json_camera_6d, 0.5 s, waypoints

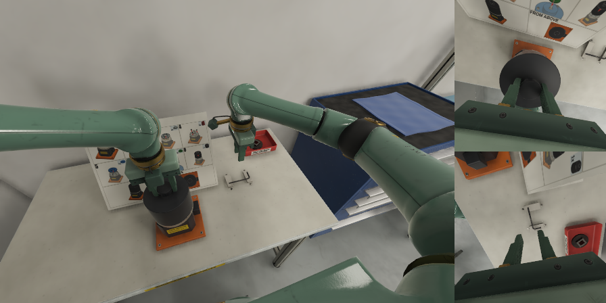R 42 8 619, 0 70 72, -28 -69 67, 30. L -171 102 484, 0 69 72, 96 -21 20, 39. Base. Camera 630, 0 -70 -72
{"right": {"position": [0.042, 0.008, 0.619], "rotation": [-0.961, 0.201, -0.191, -0.278, -0.689, 0.670], "gripper": 0.030}, "left": {"position": [-0.171, 0.102, 0.484], "rotation": [-0.292, -0.692, 0.660, 0.956, -0.213, 0.199], "gripper": 0.039}, "base": [0.000, 0.000, 0.000]}

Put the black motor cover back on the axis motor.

{"right": {"position": [0.042, 0.008, 0.620], "rotation": [-0.961, 0.201, -0.191, -0.278, -0.688, 0.671], "gripper": 0.030}, "left": {"position": [-0.171, 0.100, 0.482], "rotation": [-0.291, -0.688, 0.664, 0.957, -0.212, 0.200], "gripper": 0.029}, "base": [0.000, 0.000, 0.000]}
